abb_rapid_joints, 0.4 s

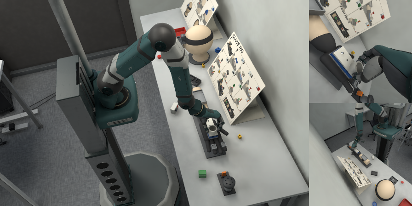R joints 18 40 135 -34 -29, 470 -138 140, -1 -31 -95, 100 9 -3, 32, tips 16 21 124, 24 69 125, 6 67 126. Torso joints 758. Base. Camera 208 -919 1383, 1 63 -78, 98 -17 -13
MoveAbsJ [18.2,40.2,134.9,-33.8,-29.5], vmax, fine, tool0;
g_MoveTo 31.9;
Set_thumb [15.5,21.0,124.0];
Set_index [24.0,68.7,125.5];
Set_middle [5.9,67.1,125.7];
Set_torso [757.9];
Set_base [0.0,0.0,0.0];

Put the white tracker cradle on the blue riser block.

MoveAbsJ [17.8,40.1,135.0,-33.8,-29.2], vmax, fine, tool0;
g_MoveTo 17.1;
Set_thumb [17.1,47.0,116.3];
Set_index [22.2,55.7,122.0];
Set_middle [6.1,55.1,120.6];
